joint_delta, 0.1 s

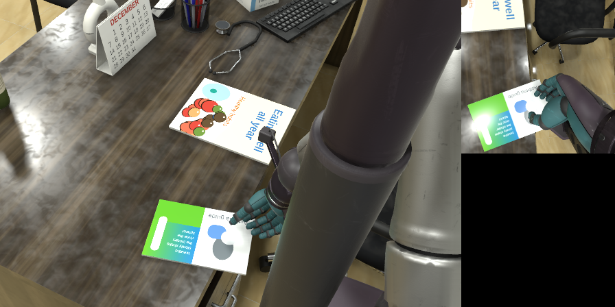R joints -25 41 21 127 98 -7 -17, 285 300 57, -38 57 -73, 66 -38 -64, 36, tips 15 22 124, 21 72 125, 4 75 125, -12 76 122, -27 78 109. Torso joints 678. Camera -246 160 896, 62 21 -76, 41 -91 8

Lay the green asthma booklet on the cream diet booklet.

R536534396533527687520500t500496501i500503500m500501500r500500500l500500500
